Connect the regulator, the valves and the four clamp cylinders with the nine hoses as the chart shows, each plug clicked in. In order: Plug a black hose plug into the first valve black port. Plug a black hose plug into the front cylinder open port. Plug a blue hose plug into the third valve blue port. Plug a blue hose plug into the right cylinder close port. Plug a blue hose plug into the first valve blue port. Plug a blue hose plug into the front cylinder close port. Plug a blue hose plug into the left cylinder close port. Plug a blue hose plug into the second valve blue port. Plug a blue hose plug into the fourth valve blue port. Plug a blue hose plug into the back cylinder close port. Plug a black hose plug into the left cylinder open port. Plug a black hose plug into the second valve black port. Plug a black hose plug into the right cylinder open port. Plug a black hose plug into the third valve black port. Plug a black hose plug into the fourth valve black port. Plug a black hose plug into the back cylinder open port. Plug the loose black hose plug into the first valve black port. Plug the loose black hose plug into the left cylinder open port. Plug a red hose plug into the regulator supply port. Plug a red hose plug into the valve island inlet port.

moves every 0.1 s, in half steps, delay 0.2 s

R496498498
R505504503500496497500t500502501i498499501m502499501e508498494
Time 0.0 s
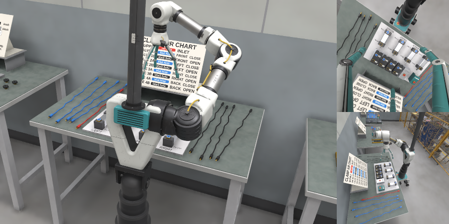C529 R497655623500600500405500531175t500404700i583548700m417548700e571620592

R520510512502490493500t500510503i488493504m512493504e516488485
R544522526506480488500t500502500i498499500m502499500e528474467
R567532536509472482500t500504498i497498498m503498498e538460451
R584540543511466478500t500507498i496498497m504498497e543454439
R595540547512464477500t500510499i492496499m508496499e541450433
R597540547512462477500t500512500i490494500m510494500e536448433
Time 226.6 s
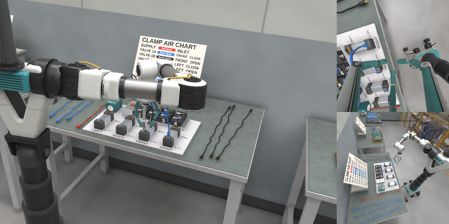C529 R483702576500600506409503458037t500474699i521512699m480512698e525618495

R369502542497518503500t500502499i497498499m503498499
R370502543497518503500t500507499i491495498m508495498
R372500545496518501500t500501500i498499500m502499500
R372496545497516500500t500505499i494496499m506497499e455524645
R372494545498516501500t500498501i504502501m497502501e444520638
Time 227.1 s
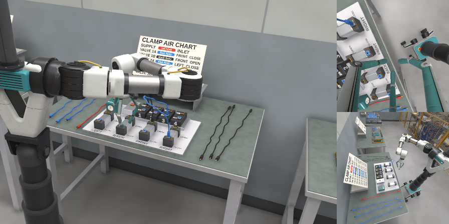C529 R457703584500600504405501470033t500476699i519511698m480511698e523624524

R372492542498516501500m497502501e436516631
R373496543498518501500t500498501i504503501m496502501e429518625
R376500544498518501500
R379504544498518501500t500503499i497498499m503498499
R379504544498518501500t500507498i491495498m509495498
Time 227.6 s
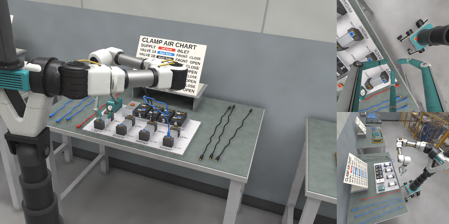C529 R431702594500600502402501481035t500476699i520512699m479512699e511628555

R384504547498516501500t500501500i499499500m501500500
R392506557498516501500t500504499i495497499m505498499
R402510569500516500500t500497501i505503501m496503501
R412518582500516500500i504502501m497502501
R418524589500516500500
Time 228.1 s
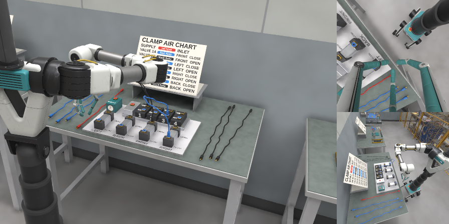C529 R410703603500600500400500492025t500480699i516509698m484509698e491633577

R422530591501516502500
R425530592503516500500t500502499i497498499m503498499e417510544
R425530592503516500500t500506499i491495498m508495498e415508541
R426532593503516500500t500501500i498499500m502499500
R429534591503514500500t500497501i503502501m496502501
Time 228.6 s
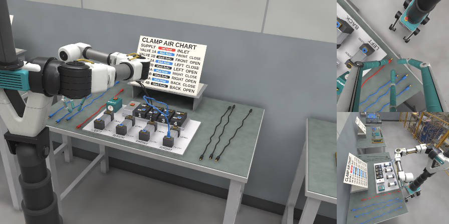C529 R392708620500600498400500504031t500478699i519511699m481511699e472636589

R440542582503512500500t500496501
R451550570503510500500
R464560557
R473564550
R482564538
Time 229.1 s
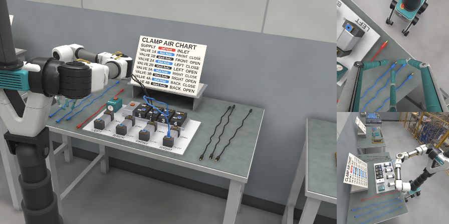C529 R377717640500600499401501515030t500478699i518511699m481511699e454639596

R486556527
R490540516
hold
R497508503
hold
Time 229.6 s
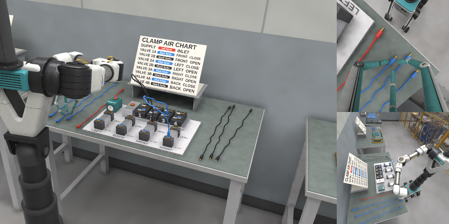C529 R374728648500600499401500516030t500478699i518511699m481511699e445644596

hold
hold
R497502497
R497510497
R497520497
R497528497
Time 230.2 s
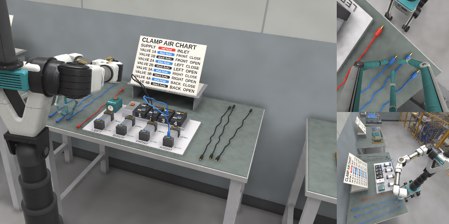C529 R373730649500600500401500516030t500478699i518511699m481511699e444645596

R496532495
R493532495
R495528497
R496520498
R497512497
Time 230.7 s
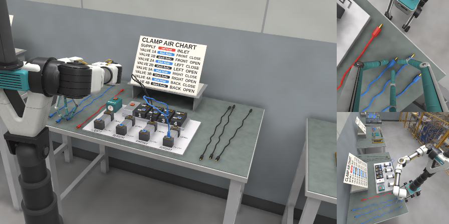C529 R373736648500600500401500516030t500478699i518511699m481511699e443647595

hold
hold
Rt500502500i498499500m501499500
R499500498t500504500i497498500m503498500
Rt500504500i497498500m506497500
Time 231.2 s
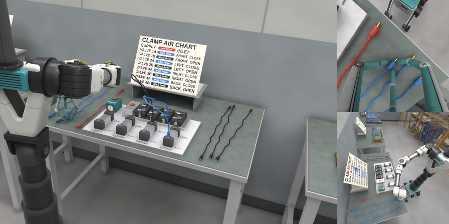C529 R373739648500600500401500516030t500478699i518511699m481511699e442649595

Rt500504500i497498500m503498500
Rt500504500i497498500m503498500
Rt500504500i497498500m503498500
Rt500500501i496498500
Rt500509497i488493496m511494496
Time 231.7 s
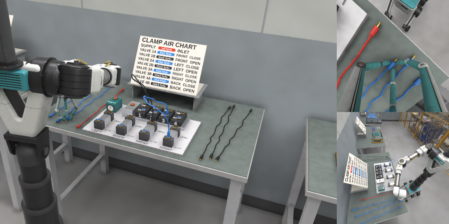C529 R373739648500600500401500516020t500484699i514508699m486508699e443649595

Rt500520492i476486489m523487489
Rt500526489i473483486m526484486
Rt500522491i481485490m517485491
Rt500516494i487490493m509488495
R497496497t500513495i488491494m509488495
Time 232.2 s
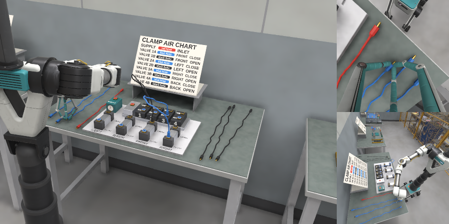C529 R373739648500600500401500516004t500488698i504505696m496506696e442649595

R495494491
R493494482i492493496m509487495
R488494463
R482494445500498500500
R474494426500494500500i494493496m509486494
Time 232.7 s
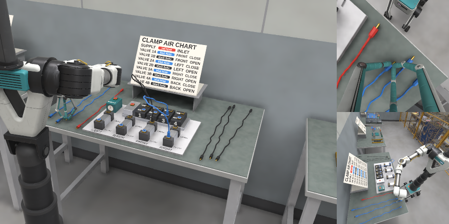C529 R372739647500600500401500516002t500489697i501503695m494506697e443649595

R470494411500492500500
R468496403500490500500
R468496400499490498500
R468498400499490498500i494492496m509485494
R466498401497490500500
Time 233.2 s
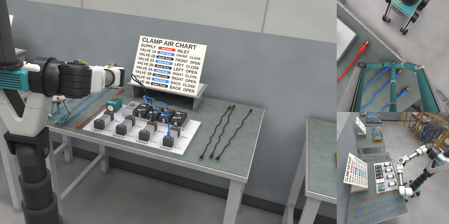C529 R367738631500600500401500512002t500488697i500502694m494505697e447650594

R465498400498490501500
R468498403498490501500t500515495i492493496m509485494
R472498417500492500500
R477500439499494498500
R484500464t500514495i494494496m509486494
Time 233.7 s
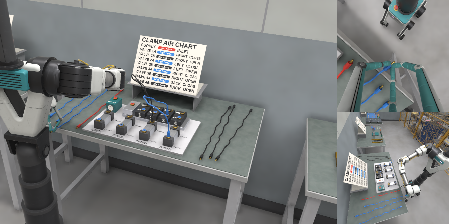C529 R361738611499600500400499505002t500488697i499502694m493504697e448653593

R492500483t500513496i495495497m509487495
Ri496495497m508488495
Ri496496497
Rt500512496i497496498m507489496
hold
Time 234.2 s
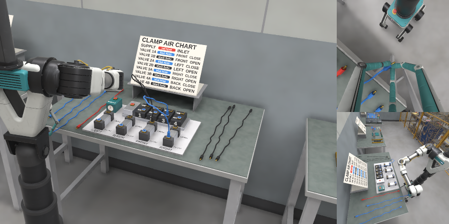C529 R359738605500600500400500503003t500487698i499501694m492503697e446654592

Rt500511496i498497498m507489496
Rt500509497i498497499m505492497
Rt500503499i499499500m502497499
Rt500499500i501500500m499500500
Rt500499500i501500500m499500500
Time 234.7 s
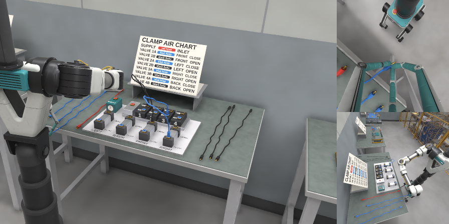C529 R359738605500600499400500503004t500487698i498502694m491504697e446654592

Rt500498500i502501500m499501500
Rt500498500i503501500m498501500
Rt500494500i509504501m494503500
Rt500491501i516508503m491505501
Rt500494501i516507504m492505501
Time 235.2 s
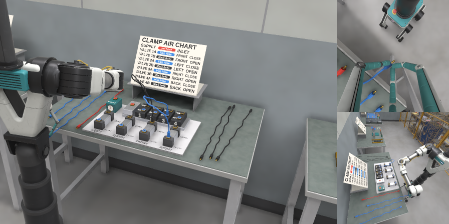C529 R359738605500600499400500503008t500484698i501503694m489506698e446654592

Rt500497501i511505503m495504501
R500498500498498501500i506502502
R503504507493490503500m499501501
R508508519483482508500i502501501
R511512527478476510500
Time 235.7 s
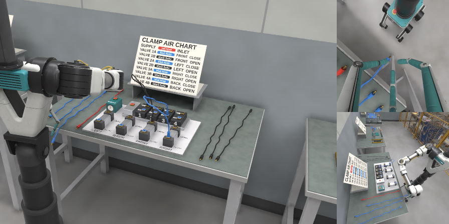C529 R359738605500600499400500503033t500476699i519511699m480511699e446654592

R514514533474474513500
R514514530474472513500
R513514526476474512500
R508510517482480509500
hold
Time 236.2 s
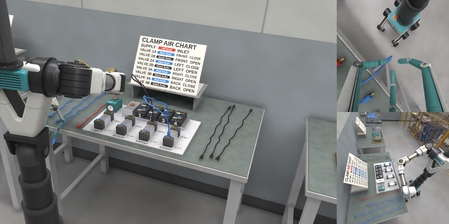C529 R361741610494598482401491486035t500476699i521512700m479512700e448656591

hold
hold
hold
hold
hold
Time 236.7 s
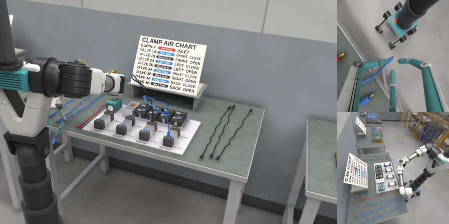C529 R362742611492597476403487480035t500476699i521512700m479512700e447657591

hold
R500500500
hold
hold
hold
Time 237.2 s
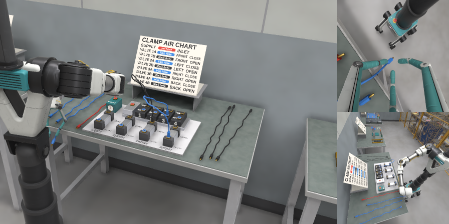C529 R362742611492597476403487480035t500476699i521512700m479512700e447657591

hold
hold
hold
hold
hold
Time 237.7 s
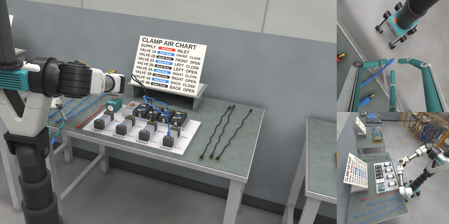C529 R362742611492597476403487480035t500476699i521512700m479512700e448657590

hold
hold
R498506501498500501500
R500514503498500504500t500502500i498499500m502499500
R505526506495500507500t500504499i494497498m506497498
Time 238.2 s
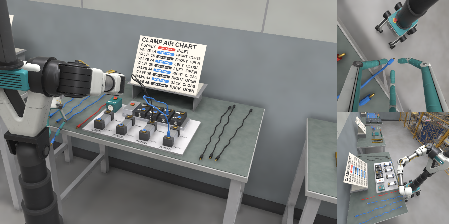C529 R362742611492597476403487480035t500476699i521512700m479512700e448657590

R510534510495500509500t500501500i498499500m502499500
R513532510t500502499i497498499m503498499
R509526508497500505500t500510497i488493496m512493496
R504518505t500503501i498499501m502499501
R501512502t500505499i493496498m507496498
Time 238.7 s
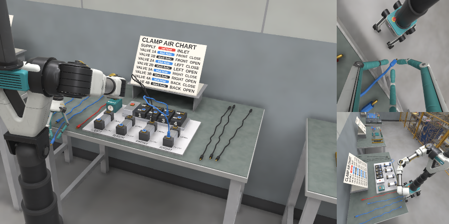C529 R364748613488595473404482480026t500480698i516510698m484509698e449661589

R500506500t500497502i506503503m495503503
hold
Ri505503502
hold
hold
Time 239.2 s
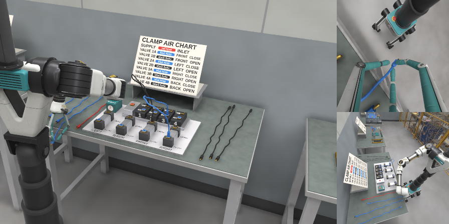C529 R365750613487595472404481480021t500482699i515509700m486508700e449662588

Rt500505500i496497500m505497500
hold
R497498500t500505500i496497500m505497500
Rt500505500i495498500m505497500
Rt500505500i495498500m505497500
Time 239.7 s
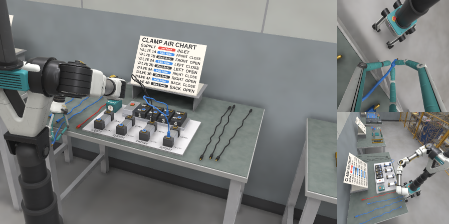C529 R365750613487595472404481480013t500487699i512506700m489506700e449662588

Rt500501500i498499500m503499499
Rt500511496i486491494m515491493
Rt500521490i474484486m528484485
Rt500530486i464479479m537478478
Rt500525489i471484484m532481482
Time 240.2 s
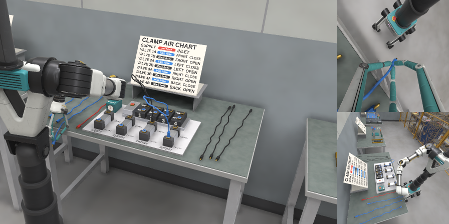C529 R364750614487595472404481480006t500490699i509505699m492505700e448662588

Rt500518493i480488490m523485488
Rt500512496i487492495m516489493
Rt500507498i493496498m509493496
Rt500507498i494497498
hold
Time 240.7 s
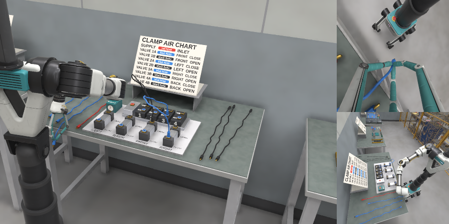C529 R364750614487595472404481480003t500491699i506503698m494505699e448662588

hold
hold
R499480493506498498500
R499456486512494496500
R493418475519488492500
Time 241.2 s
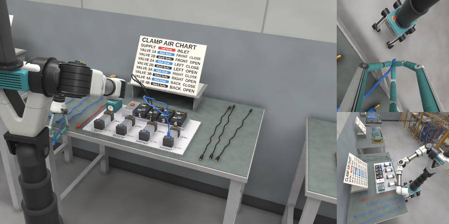C529 R364750613487595472404481480004t500490699i506503698m493505700e448662588

R489390468525484490500
R485374463530482489500
R489370460531482488500m509493496
R490368462528480490500
R492364465524478491500
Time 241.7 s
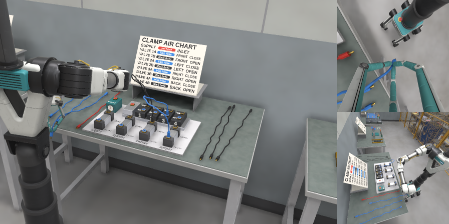C529 R364732609494599487405490469004t500490699i506503698m493505700e452653591

R494360474519474495500e496408524
R494358479515470496500
R495358478513466500500
R495362475511466501500
R497362477511466501500
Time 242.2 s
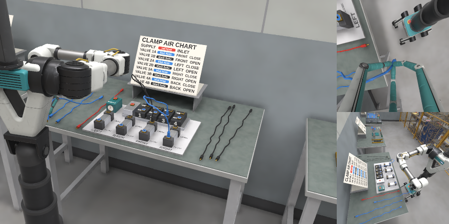C529 R363704605499600503412500453004t500490699i506503698m493505700e452635597

R496364480510466500500
R498364481510464500500
R502368480510464500500
R502370480510464502500
R502372480510466502500e514412489
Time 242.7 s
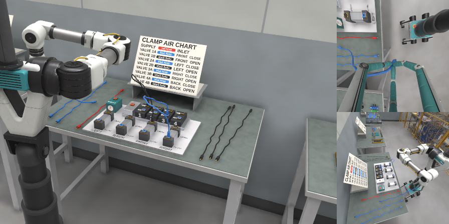C529 R362676601496599510426504432004t500490699i506503698m493505700e453618598

R498370481510466502500e513398484
R498368481511466501500e511400481
R498366481511464501500e511408478
R501366482511464501500e519402469
R504370486510464500500e521408465
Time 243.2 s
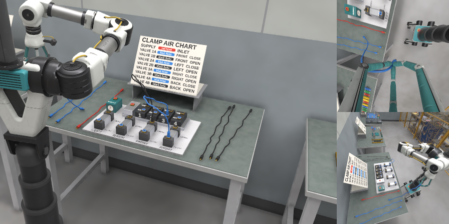C529 R363649598491598516445509417004t500490699i506503698m493505700e455599596

R508378488510464500500e522426470
R517410486507462499500e525460477
R529446485505460496500e540476476
R545492482502458493500e555492476
R555522479501456489500e560512479
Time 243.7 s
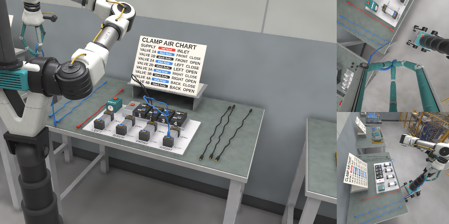C529 R365626596486597520469515406004t500490699i506503698m493505700e458583591

R559542478500454487500e561532487
R559552478500454487500
R559556478500454487500
R561556477500454487500
R562556475499454486500e559546483
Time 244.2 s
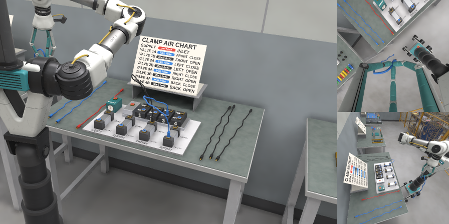C529 R377631592487598516501516401004t500490699i506503698m493505700e469585587

R562556478499454486500e564528471
R559556478499454486500e562524468
R559556478499454486500e560530469
R561554477497454487500
R563554482498456488500
